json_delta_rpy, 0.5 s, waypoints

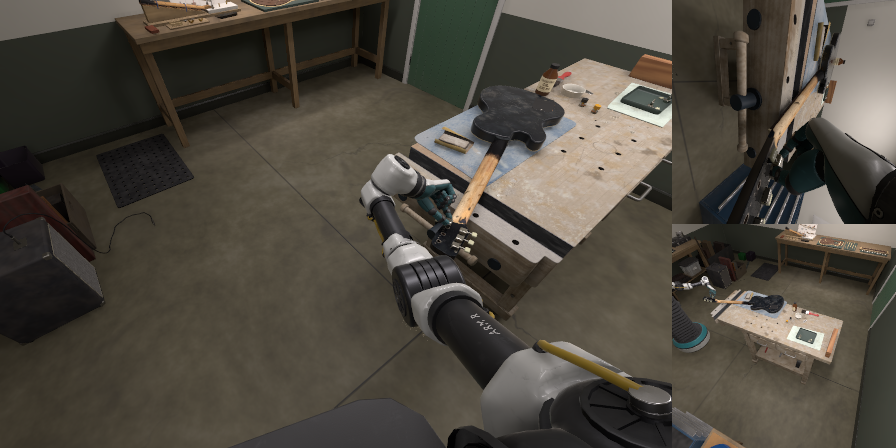R 504 -473 69, -64 -45 -63, 67 -73 -15, 6, tips 15 32 124, 15 62 125, 7 44 63, -10 43 56, -22 42 50. Base. Head -18 48. Camera 68 -28 661, 64 -20 -74, -31 -95 0

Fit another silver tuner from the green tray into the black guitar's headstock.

{"arm": {"position": {"x": -2.0, "y": -1.8, "z": -9.1}, "rotation": {"roll": 6.4, "pitch": -1.4, "yaw": -1.6}, "grip": 0.00, "thumb": {"thumb_x": 1.6, "thumb_y": 15.0, "thumb_z": -4.9}, "index": {"index_x": 2.5, "index_y": -14.4, "index_z": -4.9}, "middle": {"middle_x": 0.0, "middle_y": -0.5, "middle_z": 0.7}, "ring": {"ring_x": -0.1, "ring_y": 0.2, "ring_z": -0.2}, "little": {"little_x": 0.4, "little_y": 0.0, "little_z": 0.0}}, "base": {"forward": 0.0, "left": 0.3, "turn_left": 0.0}}
